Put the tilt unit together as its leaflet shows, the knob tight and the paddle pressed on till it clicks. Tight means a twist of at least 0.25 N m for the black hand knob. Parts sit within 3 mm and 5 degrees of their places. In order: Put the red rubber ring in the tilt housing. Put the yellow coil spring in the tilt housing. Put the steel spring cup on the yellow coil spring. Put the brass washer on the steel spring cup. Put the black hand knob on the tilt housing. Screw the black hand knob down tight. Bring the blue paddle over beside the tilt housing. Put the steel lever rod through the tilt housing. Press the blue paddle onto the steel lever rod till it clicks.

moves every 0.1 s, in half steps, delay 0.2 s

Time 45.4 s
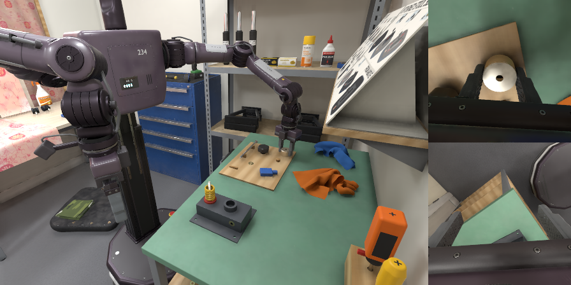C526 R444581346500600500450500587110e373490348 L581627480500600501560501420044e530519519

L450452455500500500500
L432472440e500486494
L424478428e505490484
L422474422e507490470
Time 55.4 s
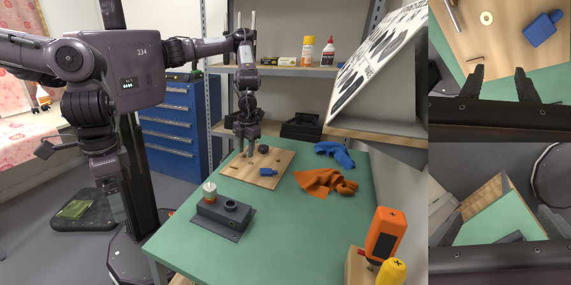C526 R444581346500600500450500587110e373490348 L530611450500600500560500420044e531506513

L526544546e494532527
L511554526e499526504
L499556509
L496546501
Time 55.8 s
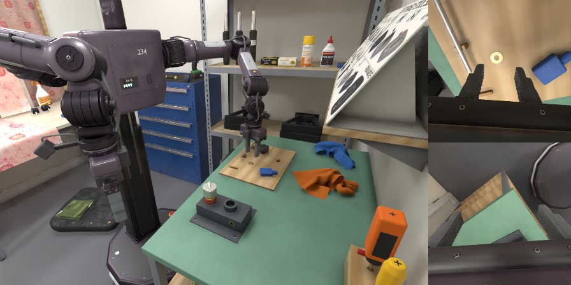C526 R444581346500600500450500587110e373489348 L538620462500600500560500420044e528513526

L496530499
L498516501
hold
L498498501
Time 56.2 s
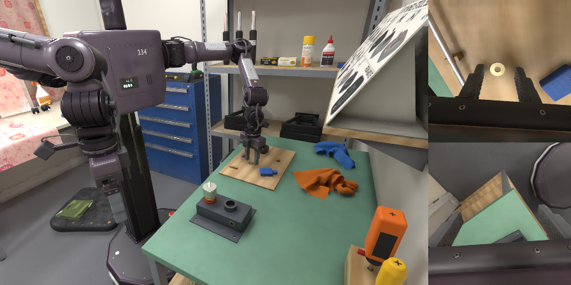C526 R444581345500600500450500587110e373490348 L538629463500600500560500420044e529516523

hold
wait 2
L497498499
hold
L497498499
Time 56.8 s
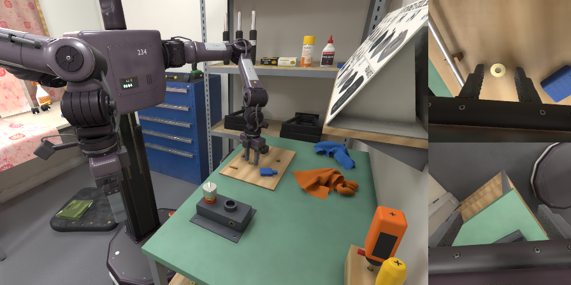C526 R444581346500600500450500587110e373490348 L538629463500600500560500420044e529517523

hold
hold
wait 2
L499502503
L497504503
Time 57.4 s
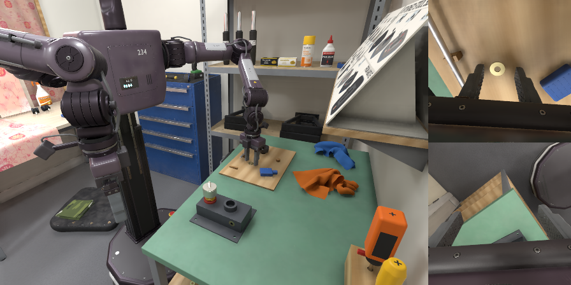C526 R444581346500600500450500587110e373490348 L538629462500600500560500420044e529517523

L497504503
L497506503
L497506503
L497504503
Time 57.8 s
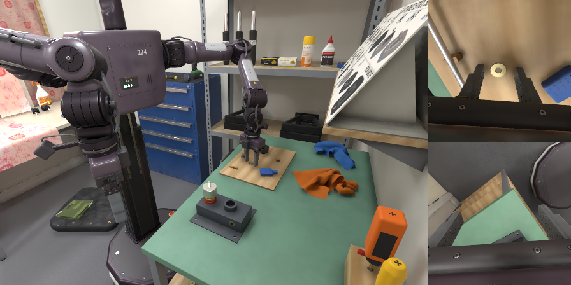C526 R444581346500600500450500587110e373490348 L538630463500600500560500420044e529517523

L497504503
L498498501
hold
hold
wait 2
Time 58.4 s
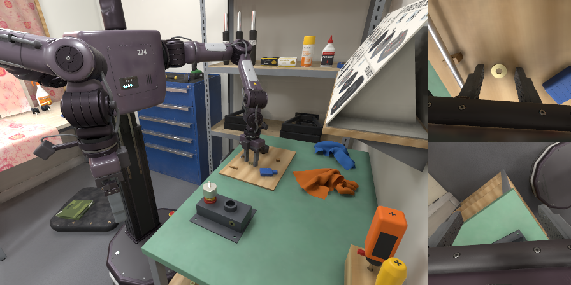C526 R444581346500600500450500587110e373490348 L537631463500600500560500420044e529517522

hold
L499498503500500500460
L499500503500500500460
L498500501500500500460
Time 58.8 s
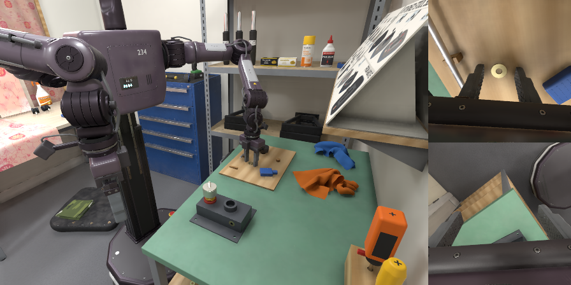C526 R444581346500600500450500587110e373490348 L537631463500600500560500420044e529517522

L498498501
hold
L498498501500500500464
hold
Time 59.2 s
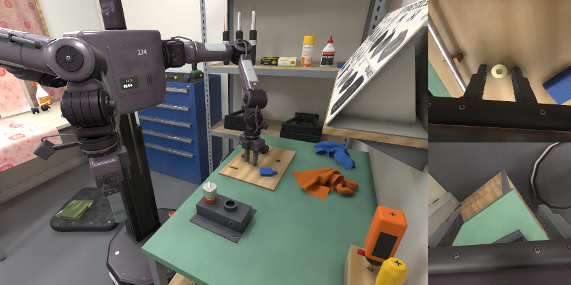C526 R444581346500600500450500587110e373490348 L537631463500600500560500420029e529517523

hold
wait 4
L498480501
L496460499
L487446487
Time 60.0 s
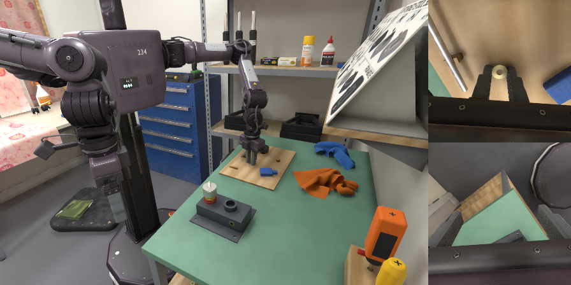C526 R444581346500600500450500587110e373490348 L537630463500600500560500420022e529517523

L479438473
L465446450
L454460431
L449468422e517484421
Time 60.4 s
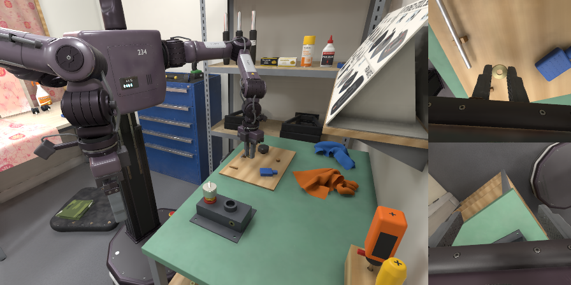C526 R444581346500600500450500587110e373490348 L534618459500600500560500420022e529514524

L449468420
L451468419
L451470421
L451470421
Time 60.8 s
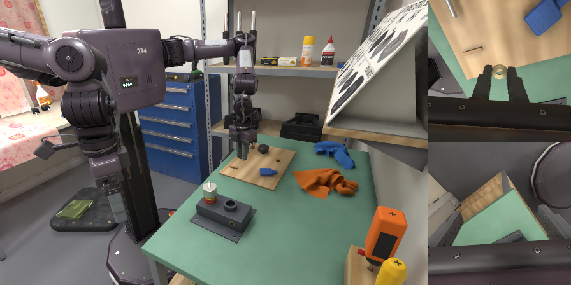C526 R444581345500600500450500587110e373489348 L523611441500600500560500420022e532511510

L449468420e493484414
L447464420e483464407
L449460420e477466411
L448462422e470468413
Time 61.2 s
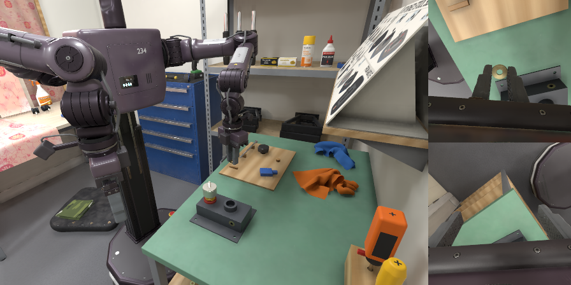C526 R444581345500600500450500587110e373489348 L512605423500600500560500420022e531509492

L448468422e464466415
L452476423e462480420
L457486426e461498426
L463506438e465512436
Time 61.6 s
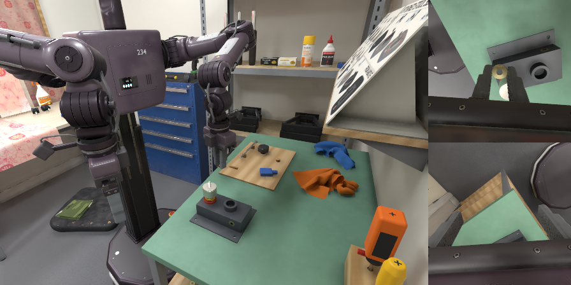C526 R444581345500600500450500587110e373490348 L501597406500600500560500420022e525501472

L471522455
L484524476
L494520494
L499510503
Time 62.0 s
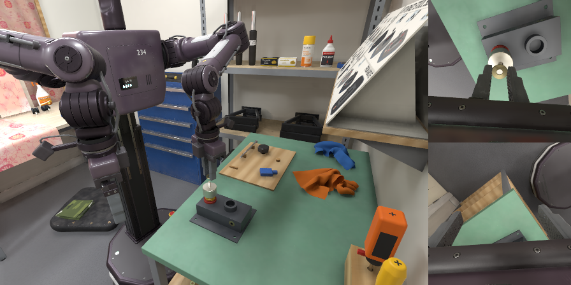C526 R444581345500600500450500587110e373490348 L493599393500600501560501420022e517502458

hold
hold
hold
hold
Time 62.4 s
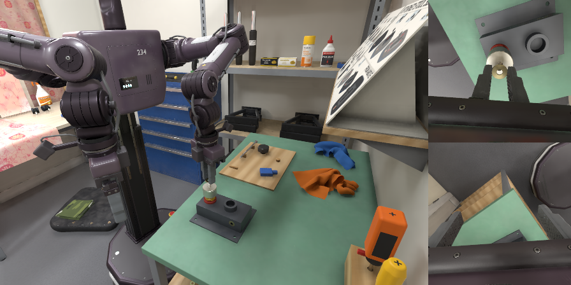C526 R444581345500600500450500587110e373490348 L493602392500600500560500420022e516504457

hold
L501500504
hold
L499498504
L499498504
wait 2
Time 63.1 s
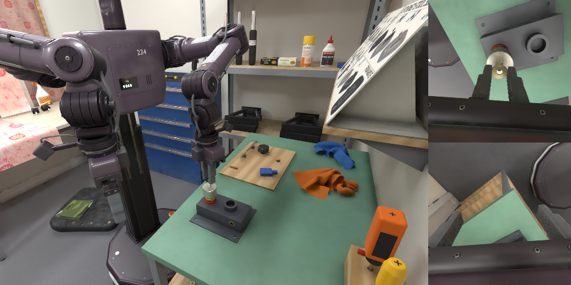C526 R444581345500600500450500587110e373490348 L493602393500600500560500420022e516504457

L501502504
L499504504
L499506504
L497508505
L499510504
